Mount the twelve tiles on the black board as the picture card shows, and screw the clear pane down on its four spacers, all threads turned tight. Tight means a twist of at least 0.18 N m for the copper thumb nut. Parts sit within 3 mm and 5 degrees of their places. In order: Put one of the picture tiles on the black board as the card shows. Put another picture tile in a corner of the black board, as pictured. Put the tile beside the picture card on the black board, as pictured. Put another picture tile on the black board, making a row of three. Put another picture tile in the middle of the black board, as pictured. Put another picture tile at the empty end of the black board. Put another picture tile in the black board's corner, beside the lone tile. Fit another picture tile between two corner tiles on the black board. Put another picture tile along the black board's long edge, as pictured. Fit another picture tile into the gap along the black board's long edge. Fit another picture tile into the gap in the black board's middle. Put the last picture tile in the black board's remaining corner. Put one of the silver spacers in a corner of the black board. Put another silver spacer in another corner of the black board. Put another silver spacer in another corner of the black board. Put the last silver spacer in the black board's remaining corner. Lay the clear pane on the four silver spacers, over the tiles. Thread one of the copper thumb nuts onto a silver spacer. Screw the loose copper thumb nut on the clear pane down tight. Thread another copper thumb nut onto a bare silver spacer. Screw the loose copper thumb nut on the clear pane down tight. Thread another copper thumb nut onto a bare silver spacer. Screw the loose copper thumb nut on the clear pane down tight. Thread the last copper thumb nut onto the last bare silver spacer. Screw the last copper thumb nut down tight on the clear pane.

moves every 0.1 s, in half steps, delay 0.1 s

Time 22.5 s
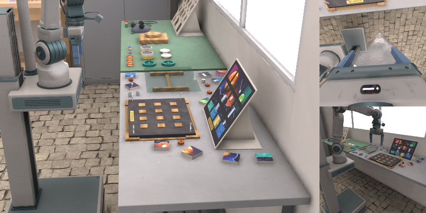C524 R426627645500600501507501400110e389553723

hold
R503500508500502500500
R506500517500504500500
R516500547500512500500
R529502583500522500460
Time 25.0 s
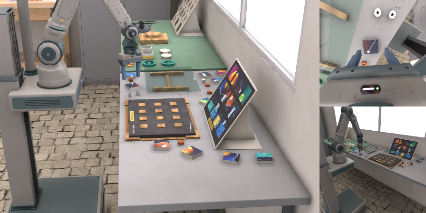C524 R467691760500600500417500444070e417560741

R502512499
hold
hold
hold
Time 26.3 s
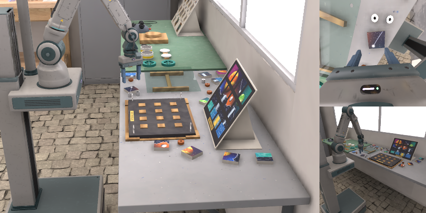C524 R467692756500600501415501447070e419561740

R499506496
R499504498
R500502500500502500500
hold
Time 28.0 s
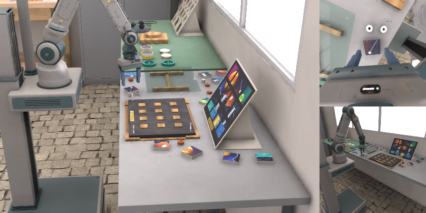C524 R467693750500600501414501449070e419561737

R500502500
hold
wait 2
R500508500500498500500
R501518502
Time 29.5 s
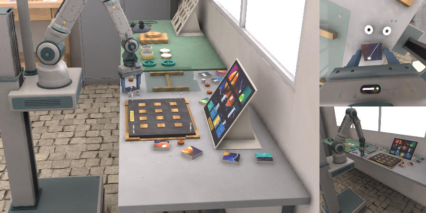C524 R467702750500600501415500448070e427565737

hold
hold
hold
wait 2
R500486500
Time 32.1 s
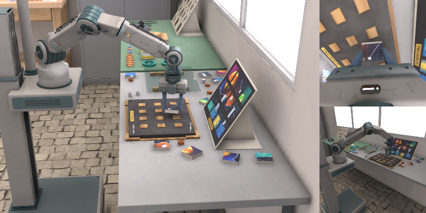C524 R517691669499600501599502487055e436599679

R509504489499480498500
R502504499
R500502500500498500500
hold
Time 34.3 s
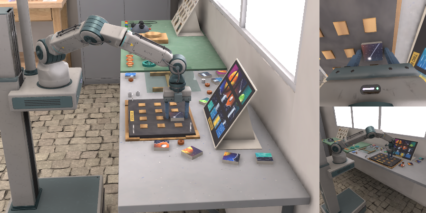C524 R520698665499600500600501506061e439607676

hold
hold
R500492500
R501484502
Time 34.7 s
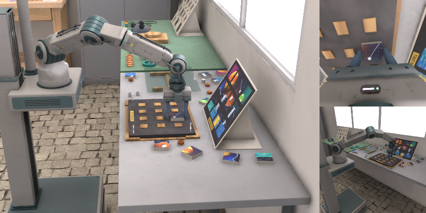C524 R520698665499600500600501507061e439607676

R498474505500502500500
R493468515500506500500
R480474547500516500500
R467486583500526500509
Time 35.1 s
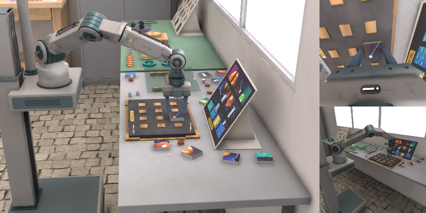C524 R519692668499600500600501504061e438604677

R455496610500534500500
R449500621500538500500
R447500622500540500500e485440549
R447500622501540502500
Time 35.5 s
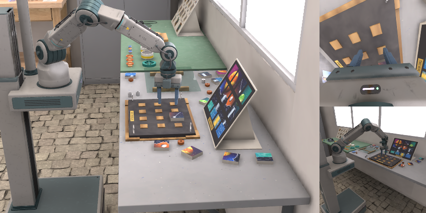C524 R510692690500600500598500479061e434590685

R446498626503542501500
R445496631502542499500
R445496631500540500500
R447496628501540502500
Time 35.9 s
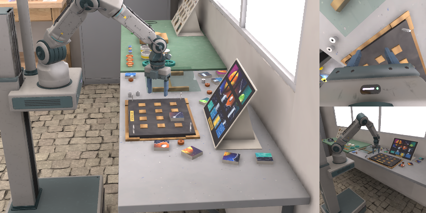C524 R498691717500600500587500451070e432578698

R447498630501542502500
R447500628500542500500e498472575
R446502626500540500500
R445502623503540501500
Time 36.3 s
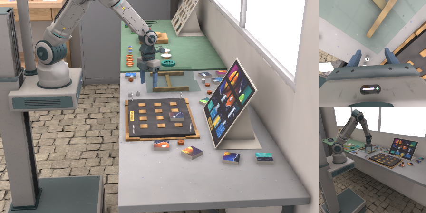C524 R487691744500600500569500428070e431571715

R445500624503540501500
R444498627500540500500
R446498626500542500500
R448498626500542500500
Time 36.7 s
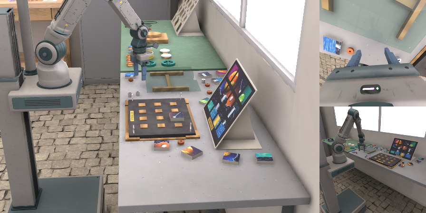C524 R476691770500600500546500411070e430567732

R450500619501540502500
R452502612501538502500
R461504590502534499500
R471506565502528499500e498506539
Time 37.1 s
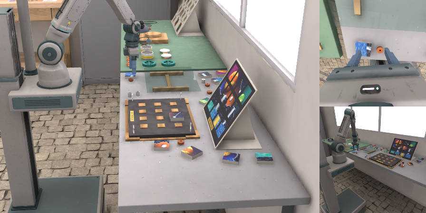C524 R466691794499600500519500402070e428566748

R484508535500518500500e505506520
R494508513500508500500
R499506503
R499504498
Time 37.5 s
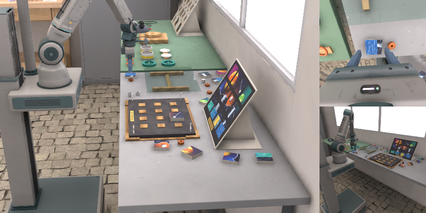C524 R463693801500600500508500400070e428567754

hold
hold
hold
R501510497500504500500
R502520495500508500500
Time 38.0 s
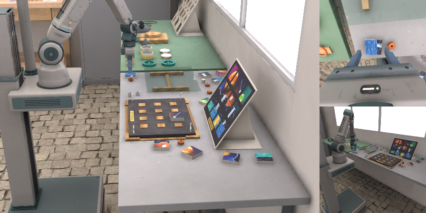C524 R463693800500600501508501400070e429567754

R502528493500510500500
R500530494500508500500
R499528496
R500524500
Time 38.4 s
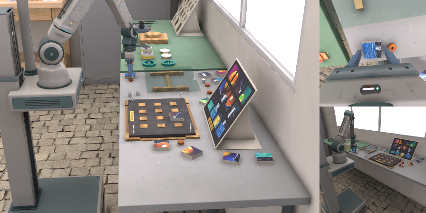C524 R463699799500600500501500400070e431570756

R501516502
R501508502
hold
hold
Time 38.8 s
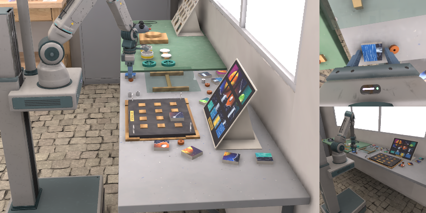C524 R463702799500600500501500400070e433571757

R500500500500500500477
hold
hold
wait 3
R499480498
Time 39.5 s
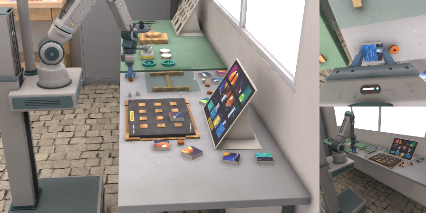C524 R463702799500600500501500400055e433571758

R499458496
R499432492500498500500
R502418480500494500500
R509416446500484500500
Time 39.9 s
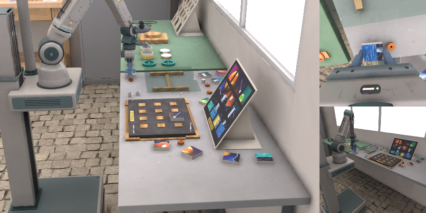C524 R463694799500600500502500400055e428567754

R513430409501474502500
R521458376501464502500
R524486361500460500500
R524502354498458501500
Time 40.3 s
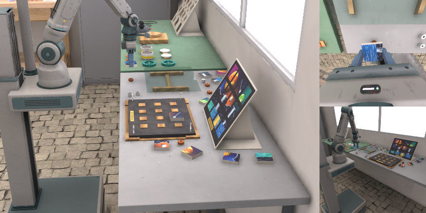C524 R466680782500600501519501402055e417560741

R522504355498458501500e486498435
R522502355498456501500
R523500357500456500500
R521500358500458500500
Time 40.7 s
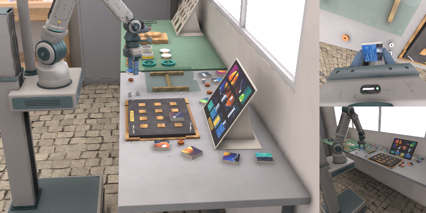C524 R470681752499600501548501412055e414559728

R521502358497458499500
R520500356497456499500
R520498354500456500500
R522498353500458500500e496524421
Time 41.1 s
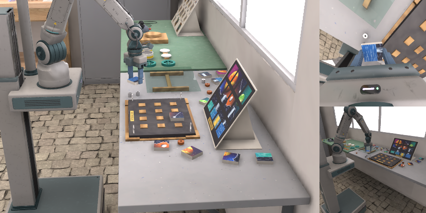C524 R475681722499600501572501431055e412560715

R523502352498458501500
R525502356497458499500
R524500361499458498500
R522498361499458498500
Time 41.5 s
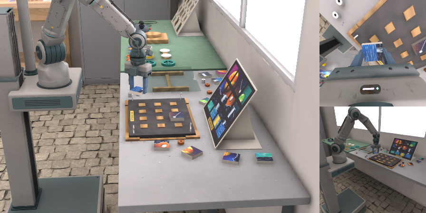C524 R480681691499600501590501456055e412566698

R522500359500456500500
R522502361498456501500
R523508370497460499500e504562427
R517526395497466499500
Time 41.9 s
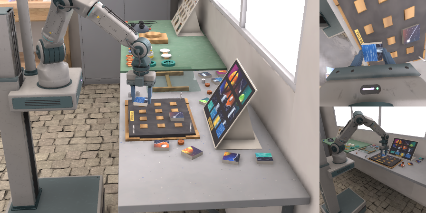C524 R484681662499600501599501485055e412577683

R510546425500472500500
R504552463500480500500
R500546487
R498530501
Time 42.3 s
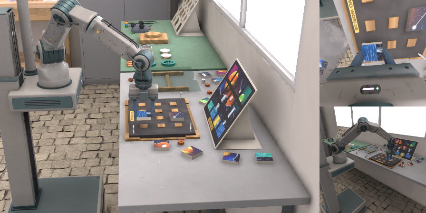C524 R487688645499600501600501506055e413588671

R501516502
hold
R500502500
hold
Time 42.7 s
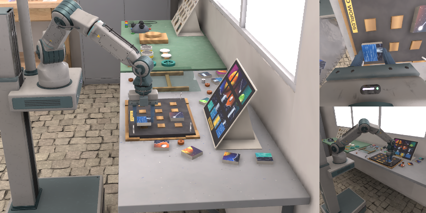C524 R486693645499600500600501507055e414590670

hold
R501508502500498500500
R501514504
R501518504
R501516502
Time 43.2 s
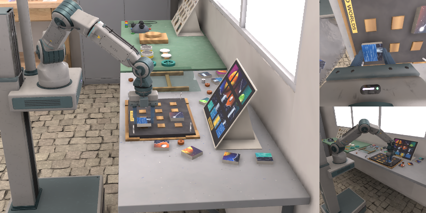C524 R487694645499600500600501508055e415591670

R500514500
R500512500
R501510502
hold
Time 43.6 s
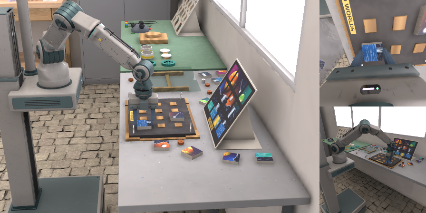C524 R487697645499600500600501508055e416592669

hold
R500504500500500500514
R500504500500500500506
R500502500
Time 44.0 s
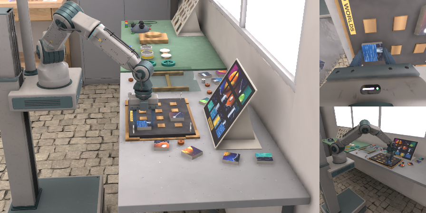C524 R487698646499600500600501508069e416592669

hold
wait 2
R500486500
R500468500
R504450505500504500500
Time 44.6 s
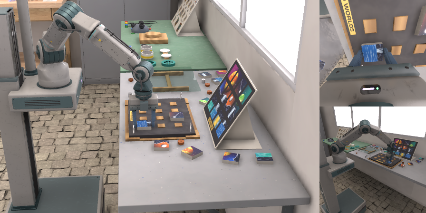C524 R487697646499600500600501508061e416592669

R513444514500512500500
R538458536502534499500
R560476558506558500509
R581492576508578499500
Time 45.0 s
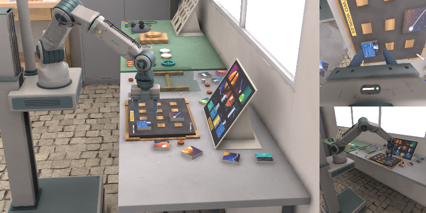C524 R490687649500600500600500496061e416587674

R590498583508588497500
R592500589505590496500
R591498592505590496500e562506551
R592496591504592494500
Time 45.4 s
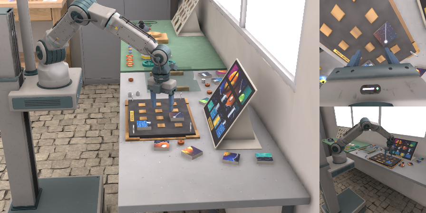C524 R507686666503600505581501441070e429588683

R594496588504592492500
R594496588504592492500
R592496589504590492500
R589500588501590491500
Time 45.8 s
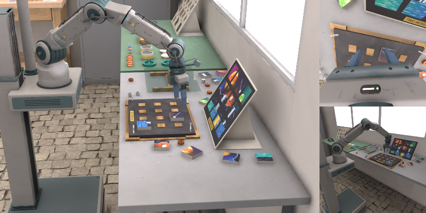C524 R527686684510599503527501404070e442590697

R589502588499592492500
R587502587497592492500
R583504582497588492500
R566514564496578493500
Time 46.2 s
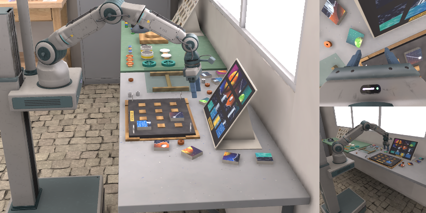C524 R545686703515599495463501407070e455596716

R547524545496562495500
R524530521497540497500
R509530508499518498500
R500522500499506498500
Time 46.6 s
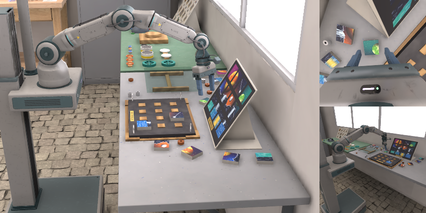C524 R556690713514598486426500432070e464607729

R500510500
R500502500
hold
hold
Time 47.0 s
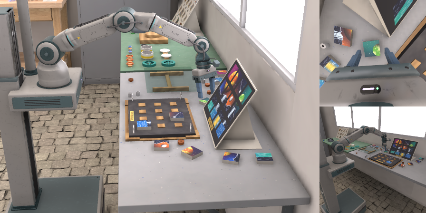C524 R556693713514598485424501435070e465609729

hold
R503508501500498500500
R504518501500494500500
R504526501500494500500
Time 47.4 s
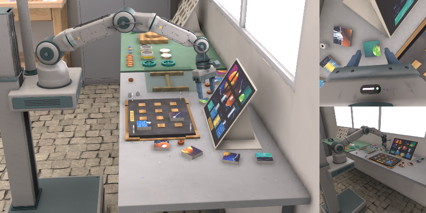C524 R556694713514598485425501434070e465609729

R504528501500496500500
R504528501
R503524501500498500500
R502516499
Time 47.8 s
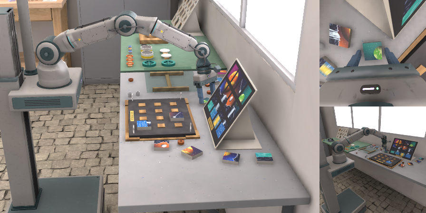C524 R557700713515598485427501432070e466613729

R500508500
hold
hold
hold
R500500500500500500477
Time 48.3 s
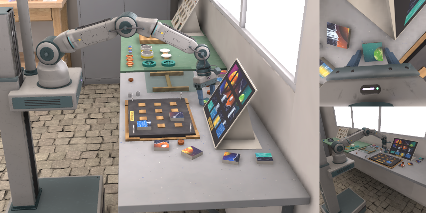C524 R557701713515598486427501431070e467614729

hold
hold
hold
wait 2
R499480498500500500490
